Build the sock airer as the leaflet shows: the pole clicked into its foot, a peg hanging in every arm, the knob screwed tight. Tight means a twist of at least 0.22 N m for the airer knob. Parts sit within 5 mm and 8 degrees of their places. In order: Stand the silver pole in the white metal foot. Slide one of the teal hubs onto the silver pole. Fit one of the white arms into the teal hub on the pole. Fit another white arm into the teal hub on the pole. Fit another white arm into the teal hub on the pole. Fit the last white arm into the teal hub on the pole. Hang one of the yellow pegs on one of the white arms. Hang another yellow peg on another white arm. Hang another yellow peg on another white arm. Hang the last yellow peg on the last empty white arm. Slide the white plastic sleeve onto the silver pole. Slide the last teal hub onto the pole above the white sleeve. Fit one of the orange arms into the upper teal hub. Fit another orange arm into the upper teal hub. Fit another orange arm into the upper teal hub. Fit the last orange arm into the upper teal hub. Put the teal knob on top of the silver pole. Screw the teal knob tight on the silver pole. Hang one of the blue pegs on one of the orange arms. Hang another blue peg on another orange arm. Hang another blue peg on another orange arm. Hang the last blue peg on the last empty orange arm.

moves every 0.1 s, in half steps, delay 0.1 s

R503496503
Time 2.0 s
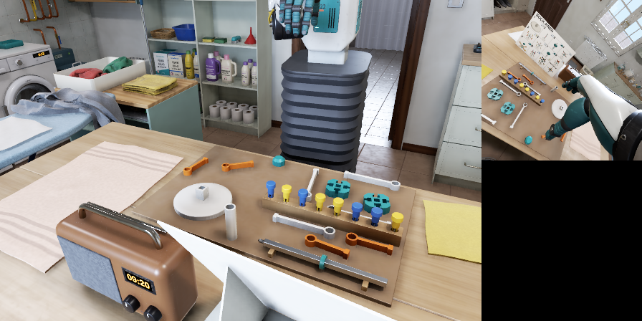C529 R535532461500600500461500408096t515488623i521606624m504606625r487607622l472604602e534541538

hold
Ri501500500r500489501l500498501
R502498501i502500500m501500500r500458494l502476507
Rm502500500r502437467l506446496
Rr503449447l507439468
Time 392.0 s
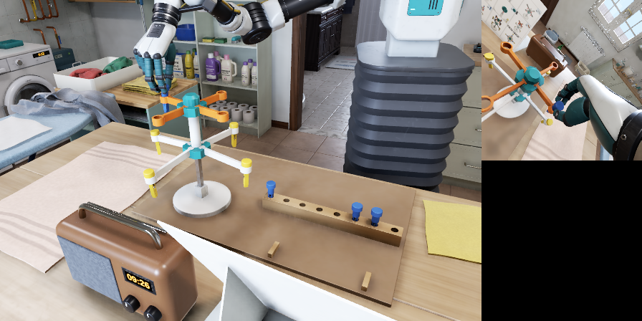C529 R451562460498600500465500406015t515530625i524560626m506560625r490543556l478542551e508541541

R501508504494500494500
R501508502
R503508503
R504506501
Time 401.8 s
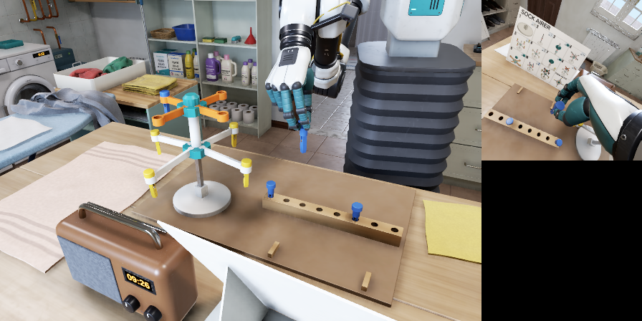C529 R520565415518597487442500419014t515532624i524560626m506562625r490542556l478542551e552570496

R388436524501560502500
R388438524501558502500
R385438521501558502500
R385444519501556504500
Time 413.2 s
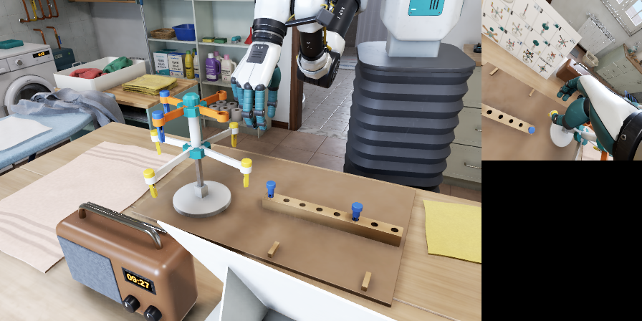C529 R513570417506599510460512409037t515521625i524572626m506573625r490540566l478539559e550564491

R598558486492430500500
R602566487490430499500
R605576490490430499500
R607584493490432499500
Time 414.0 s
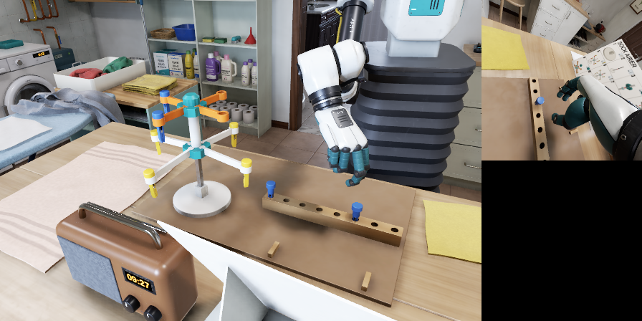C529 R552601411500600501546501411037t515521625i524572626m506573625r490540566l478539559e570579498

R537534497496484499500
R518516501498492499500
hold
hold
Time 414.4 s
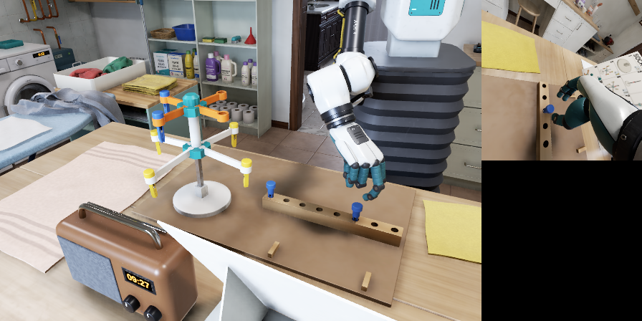C529 R557606411500600500553500415037t515521625i524572626m506573625r490540566l478539559e572580499

hold
hold
hold
R502498501
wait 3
R501512502
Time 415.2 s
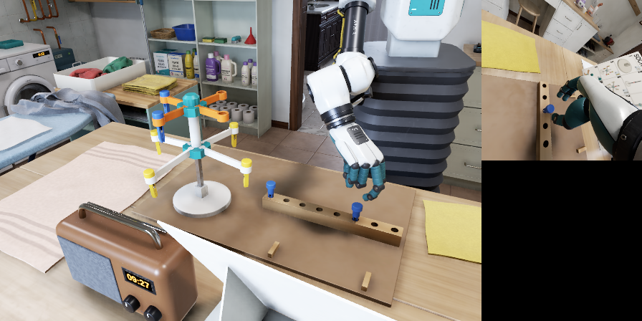C529 R557606411500600500553500415037t515521625i524572626m506573625r490540566l478539559e572580499

R503528505500502500500
R503540503
R504540499
R504534499500500500500
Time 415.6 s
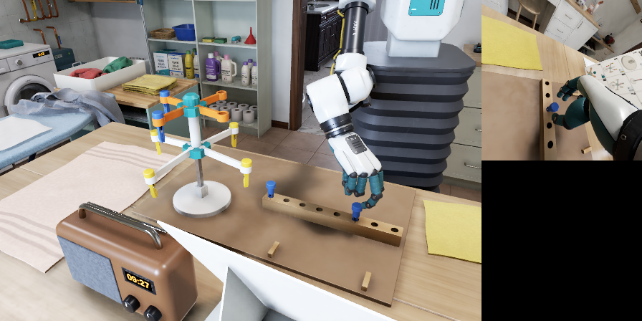C529 R557613411500600500552500415037t515521625i524572626m506573625r490540566l478539559e573582500

R504526501
R501512502
hold
hold
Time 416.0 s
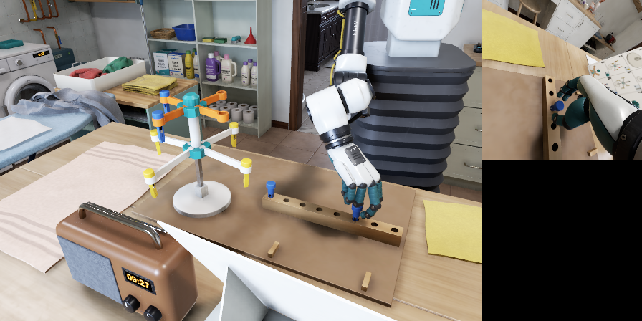C529 R557617411500600500552500415037t515521625i524572626m506573625r490540566l478539559e573582501

hold
Rt500506500i500494500m500495500
hold
Rt500506500i500493500m500495500
Rt500506500i500493500m500495500
Rt500506500i500493500m500495500
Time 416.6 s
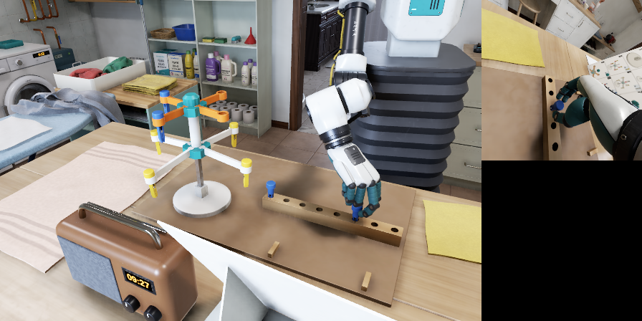C529 R557617411500600500552500415024t515527625i524566626m506567625r490540566l478539559e573582501

Rt500505499i500493499m500495500
Rt500501499i500498499m500495500
Rm500495500
Rm500495500
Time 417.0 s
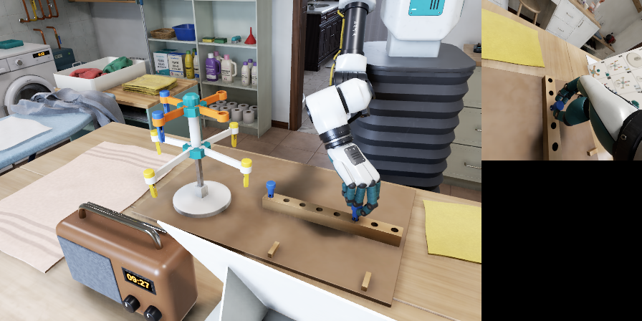C529 R557617411500600500552500415017t515529625i524561626m506561626r490540566l478539559e573582501

Rt500505499i499497499m500499499
Rt500511498i499495499m500498498r500500498l501500498
Rt500512497i499495499r500500497
Rl501501497
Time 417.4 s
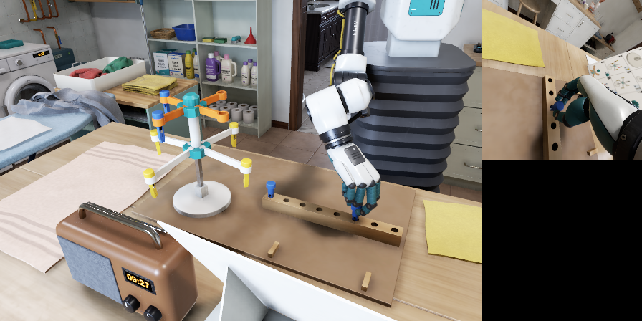C529 R557617411500600500552500415016t515530624i524561625m506561625r490540565l479539558e573582501

R504494501i499494498m500496498r500500497
R504478501m500495498r500500497l501500498
R501460502t501509498i499493498l500500498
R497444503500502500500r500500497l500500498
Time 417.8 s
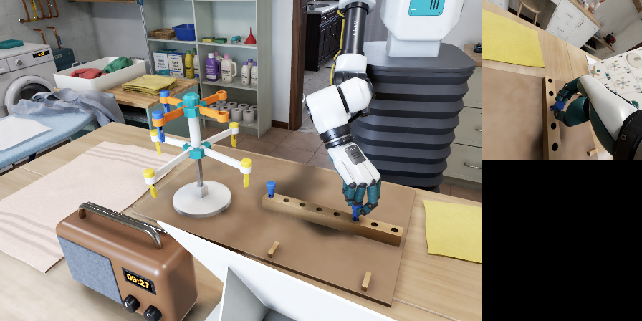C529 R557615411500600500552500415015t515531624i524561625m506561625r490540561l479540555e573582501

R490436505500506500500t502510497l500500498
R470418508500516500500t502511497r500501497l500501498
R450404514500528500500t502512497l500501498
R433396519499538502500m500495498r500501498l500501498
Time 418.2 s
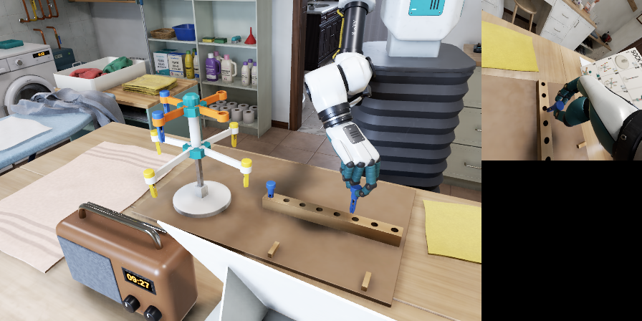C529 R553601412500600500545500411015t515531624i524561626m506561625r490541558l479541553e568580500

R426394523499546502500t501513497i498493498r500501498
R416396521499552502500t501513496l500501499
R408400520499556502500r499501499
R405404523501560502500m499494498r499501499
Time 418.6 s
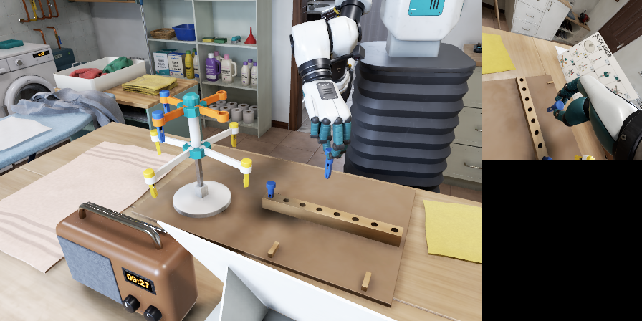C529 R536580416499600499513499401015t515531624i524561626m507561625r490542556l478542551e558575499

R406406526501560502500
R404404525499560502500
R402404527499558502500
R401406528499556502500
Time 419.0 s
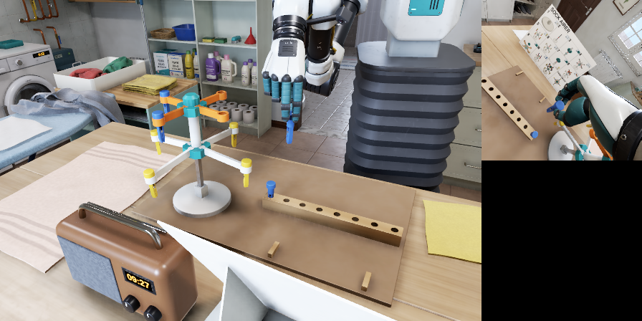C529 R516561421498600500471499404015t515531624i524561626m506561625r490543556l478542551e546566495

R403412529499550502500
R406424528501542502500
R417442525501534502500
R435474520499524502500
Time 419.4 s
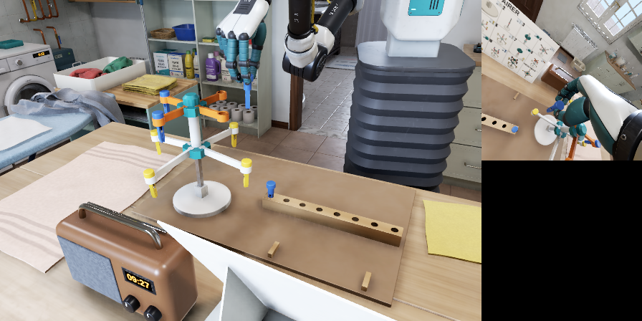C529 R495545427498600501441499419015t515531624i524561626m506561625r490543556l478542551e537554492

R458506514499514502500
R481528507
R496530501499502502500
R502520499
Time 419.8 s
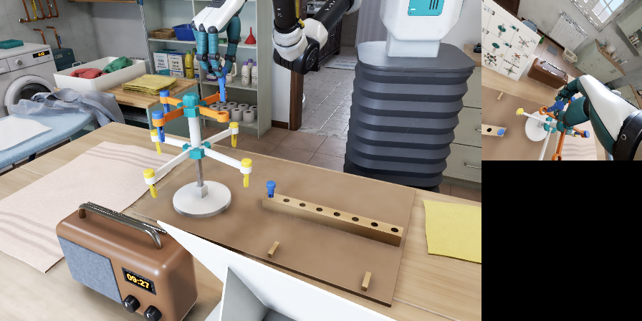C529 R487547429497600501434499425015t515531624i524561626m506561625r490543556l478542551e535555495

hold
hold
hold
hold
R501498502498500501500
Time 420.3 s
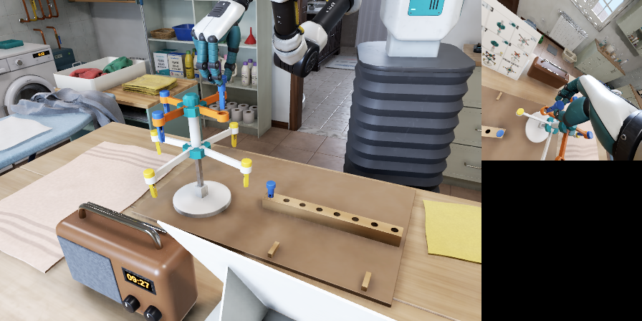C529 R487549429497600501434498425015t515531624i524561626m506561625r490543556l478542551e535556496

R501500504494502500500
R503504505
R503506503
R502508501498500499500
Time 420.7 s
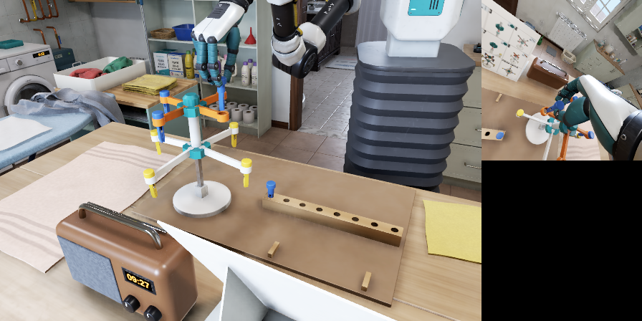C529 R487550429497600498433496426015t515531624i524561626m506561625r490543556l478542551e534557498

R502508501
R503508503497500497500t500512497
R503508503497500497500
R501508502497500497500
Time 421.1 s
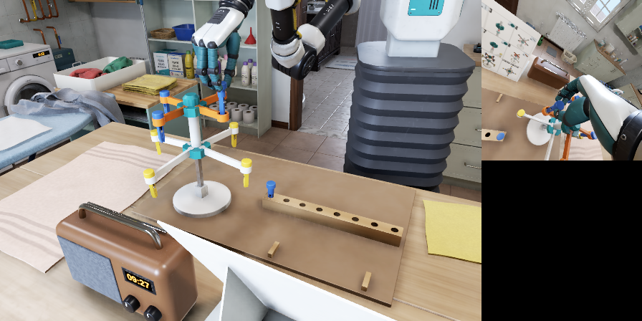C529 R487553429498600496433496426015t515531624i524561626m506561625r490543556l478542551e533559501

R501508502497500497500
R501508502495500496500
R501508502495500496500
R501508502497500497500
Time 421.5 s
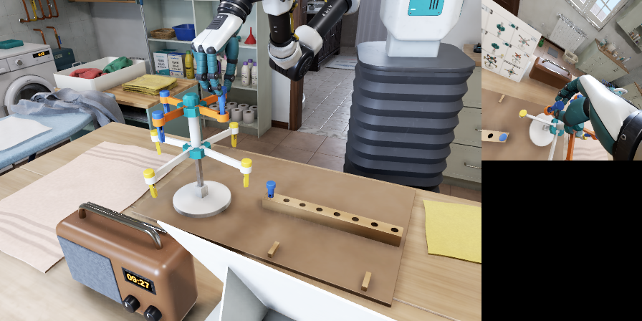C529 R486555429501600494433496426015t514531624i524561626m506561625r490543556l478542551e532560504

R501510502499500498500
R504508501499500498500
R504508501497500497500
R504508501497500497500
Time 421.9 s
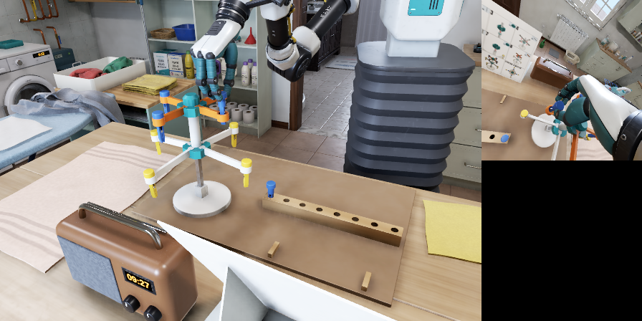C529 R487558429503600492433496426015t514531624i524561626m506561625r490543556l478542551e531561506

R503508503
R503508503499500498500
R502508501
R502504501501500502500
